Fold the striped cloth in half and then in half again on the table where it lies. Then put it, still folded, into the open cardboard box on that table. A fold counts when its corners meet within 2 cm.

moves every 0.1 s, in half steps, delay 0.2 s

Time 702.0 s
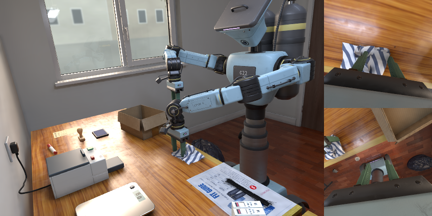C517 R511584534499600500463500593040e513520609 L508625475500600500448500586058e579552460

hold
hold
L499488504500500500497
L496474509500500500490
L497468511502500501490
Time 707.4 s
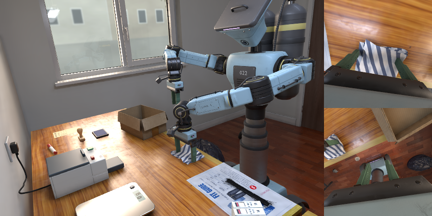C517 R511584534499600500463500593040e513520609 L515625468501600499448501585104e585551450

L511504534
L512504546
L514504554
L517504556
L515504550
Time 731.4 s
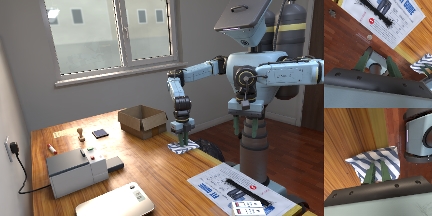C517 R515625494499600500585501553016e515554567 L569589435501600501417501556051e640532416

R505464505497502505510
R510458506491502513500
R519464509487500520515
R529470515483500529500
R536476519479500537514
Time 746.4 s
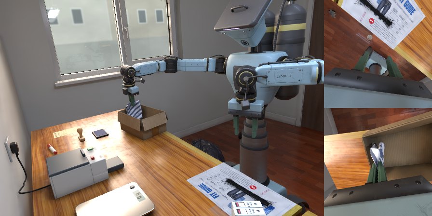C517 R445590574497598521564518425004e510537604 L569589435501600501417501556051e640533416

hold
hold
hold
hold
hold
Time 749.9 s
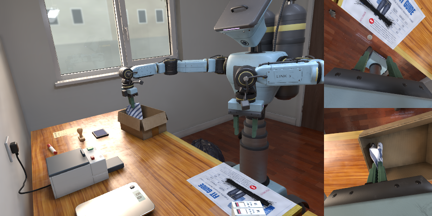C517 R445595575506600507564502423004e509540603 L569589435501600501417501556051e640533416

R522512473488502493500
R529510468490500494500
R530510465493500498500
R529512463498500501500
R530512465503500505500
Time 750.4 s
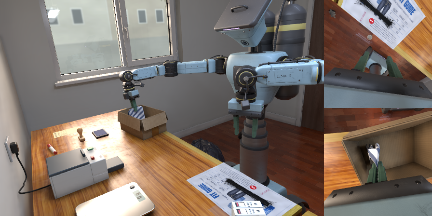C517 R450599569514599495562487423004e509543604 L569589435501600501417501556051e640533416

R530512465506500509500
R529512468506500509500
R527512470506500509500
R516508483505500505500
hold
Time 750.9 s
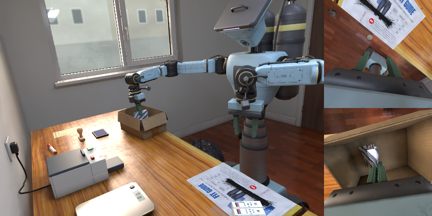C517 R458602559508600499563494423004e510544609 L569589435501600501417501556051e640533416

hold
hold
R503496495
R511484487495500495500
R520470476489500490500
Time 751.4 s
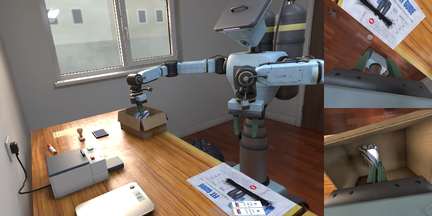C517 R459603558506600501563497422004e510544609 L569589435501600501417501556051e640533416

R525466470487500489500
R527470468487500489500
R527476468487500489500
R528480466486500487500
R529484463484502486500
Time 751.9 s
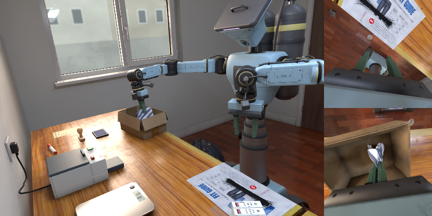C517 R465596551515599491562484423004e510542609 L569589435501600501417501556051e640533416

R528488466484502488500
R518492481490500492500
R507498494
hold
hold
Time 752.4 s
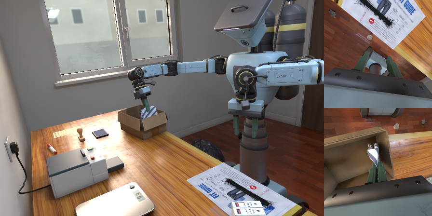C517 R471592543524595479560469426004e510543609 L569589435501600501417501556051e640533416

hold
hold
hold
hold
hold
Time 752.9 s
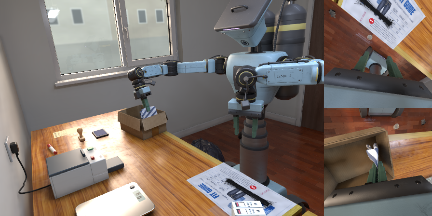C517 R471592543524595479560469426004e510543609 L569589435501600501417501556051e640533416

hold
hold
hold
hold
hold
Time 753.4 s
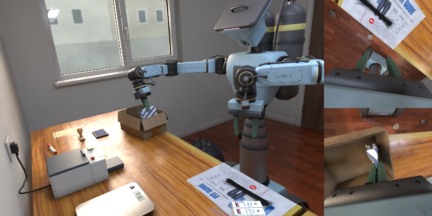C517 R471592543524595479560469426004e510543609 L569589435501600501417501556051e640533416

hold
hold
hold
hold
hold
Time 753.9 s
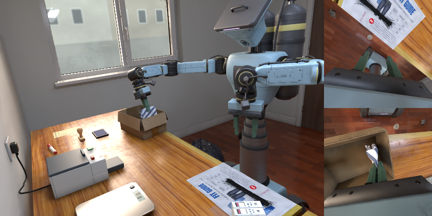C517 R471592543524595479560469426004e510543609 L569589435501600501417501556051e640533416

hold
hold
hold
hold
hold
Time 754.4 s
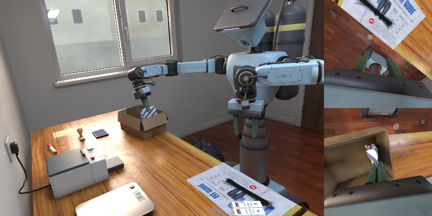C517 R471592543524595479560469426004e510543609 L569589435501600501417501556051e640533416

hold
hold
hold
hold
hold
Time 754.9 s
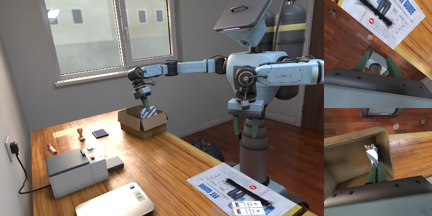C517 R471592543524595479560469426004e510543609 L569589435501600501417501556051e640533416

hold
hold
hold
hold
hold
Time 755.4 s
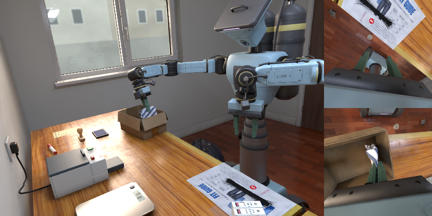C517 R471592543524595479560469426004e510543609 L569589435501600501417501556051e640533416

hold
hold
hold
hold
hold
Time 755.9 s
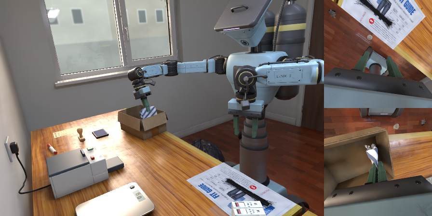C517 R471592543524595479560469426004e510543609 L569589435501600501417501556051e640533416

R502514499497502497500
R500526500495502495500
R493526506495502495500
R489520513
R485518521498500499500
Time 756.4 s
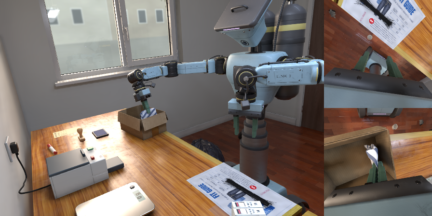C517 R471596543526594477558466426004e510545609 L569589435501600501417501556051e640533416

R478514527496500499500
R477514529
R477516531496500501500
R477518529499500502500
R476520527
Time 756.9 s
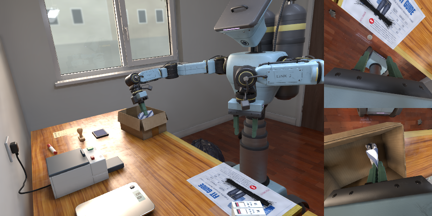C517 R466600550527593474557463427004e510548610 L569589435501600501417501556051e640533416

R480524524501500504500
R481524524
R488514518
hold
hold
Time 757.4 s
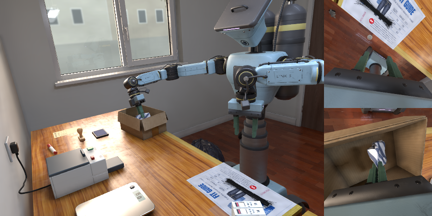C517 R461606557525593474558464427004e510550611 L569588435501600501417501556051e640533416

hold
hold
R489508513505500509500
R478514525511500518500
R477518529514500521500
R478520527516500521500
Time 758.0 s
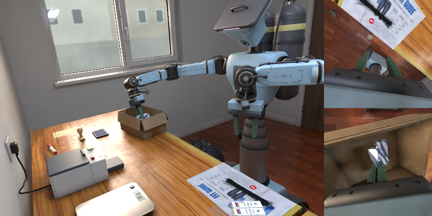C517 R459608559520595476560469426004e511550612 L569589435501600501417501556051e640533416

R481522524516500521500
R482524519515500519500
R487526514512500515500
R494526508509500512500
R497524505504502507500
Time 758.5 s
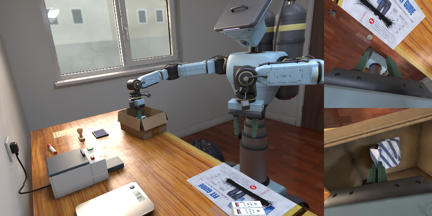C517 R453613566502599490564491423004e511550616 L569588435501600501417501556051e640533416

R499522502501500504500
R498524501501500504500
R498522501503500503500e499502496
R500512500e499496496
R500504500
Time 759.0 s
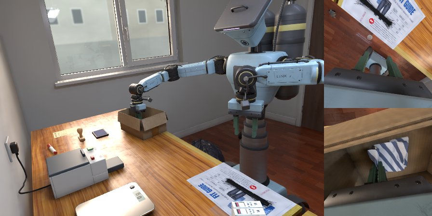C517 R453620567496600494564498423004e512552617 L569589435501600501417501556051e640533416

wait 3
R500500500
hold
R501494498498500499500
R506482492494500493500
R510474489494500491500
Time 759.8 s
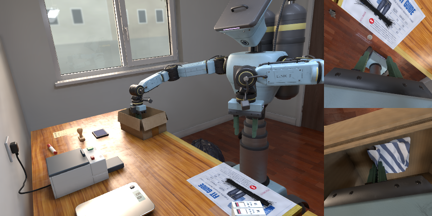C517 R453621567496600494564498423004e512551616 L569589435501600501417501556051e640532416

R511472487493500489500
R512472484493500488500
R514472484491500488500
R514472484491500488500
R514474484491498488500
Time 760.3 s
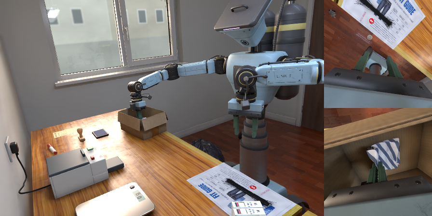C517 R455615564504599488563488423004e511550616 L569589435501600501417501556051e640532416

R515474479490498486500
R516474481492500486500
R511480487495500489500
R504490493497500497500
hold
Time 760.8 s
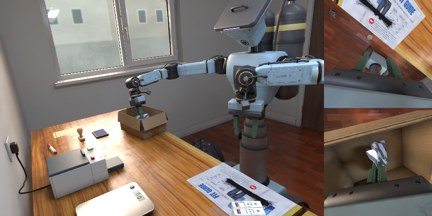C517 R459607559516597480561474425004e511549614 L569589435501600501417501556051e640532416

hold
R494502510505500497500
R488500518509500494500
R486500518511500493500
R488498516511500495500
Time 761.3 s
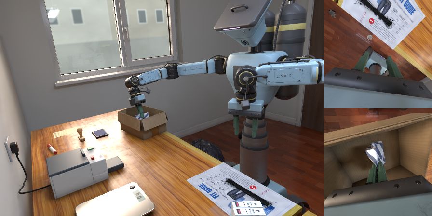C517 R459606559518596480561473425004e511548612 L569588435501600501417501556051e640532416

R492498508
hold
R501500502502500499500
hold
hold
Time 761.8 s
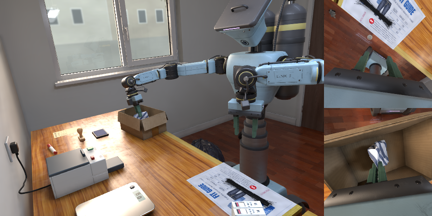C517 R457606562522597486560475424004e510548606 L569589435501600501417501556051e640532416

hold
R499502502501498502500
R489512511508498514500
R479522522515498527500
R478528525515500531500
R481528524514500529500
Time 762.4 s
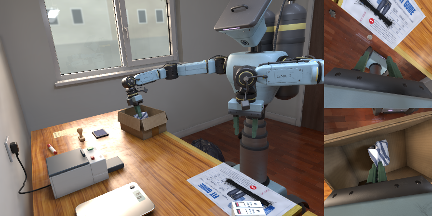C517 R456607563518598490561481423004e510547608 L569589435501600501417501556051e640532416

R486528518513500525500
R490528515510500520500
R492528510508500514500
R495526505505500511500
R498522501504500507500
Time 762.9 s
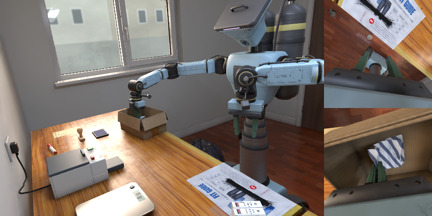C517 R451615568493600502563506423004e511548615 L569589435501600501417501556051e640532416

R499520502503502505500
R500514500
hold
R500500500
hold
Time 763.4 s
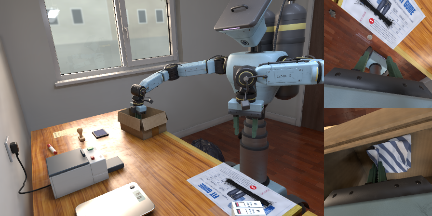C517 R451620569486599506562513423004e511550616 L569589435501600501417501556051e640532416

R500500500500500500516
R500500500
hold
hold
R498498501500500500505
R497492503505500503500
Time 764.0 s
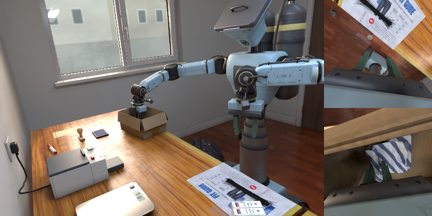C517 R451620569486599506562513423020e511550616 L569589435501600501417501556051e640532416

R495484503508500506503
R495474503
R496466501502500499500
R499462498499500496500
R503462495498500494500
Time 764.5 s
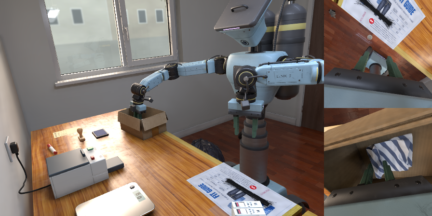C517 R450617570484598510562518423028e511548616 L569589435501600501417501556051e640532416

R501476498
R502492499500500500506
hold
hold
R500500500500500500497
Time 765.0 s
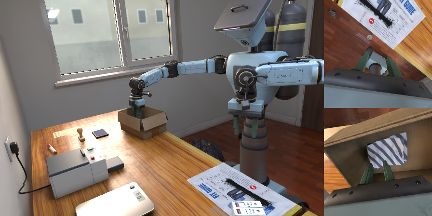C517 R450610570486599509562516423029e511546616 L569589435501600501417501556051e640532416

hold
hold
R508466490504500501506
R517432479507500502512
R527422470509500504500
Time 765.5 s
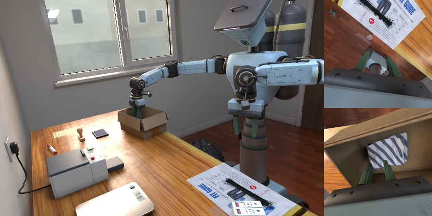C517 R450610570486599509562516423031e511546616 L569589435501600501417501556051e640532416

R532430466514500507505e496460478
R540440454519500509500
R545452444522502511506
R550464441522502513500
R552474438523500515506
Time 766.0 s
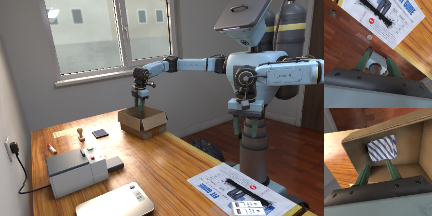C517 R457591561481596520561528426048e511536611 L569588435501600501417501556051e640532416

R552484438523500515500
R547490442521500515500e504480429
R528496464513500509500e505484455
R510500489e502492485
R501502502
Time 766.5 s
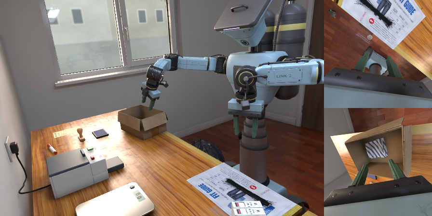C517 R471585544468586540555551434060e510531594 L569589435501600501417501556051e640533416

R500502500500500500500
hold
R504494499498500499514
R521468494487500489500e505472519
R540440487476500481525e508456531
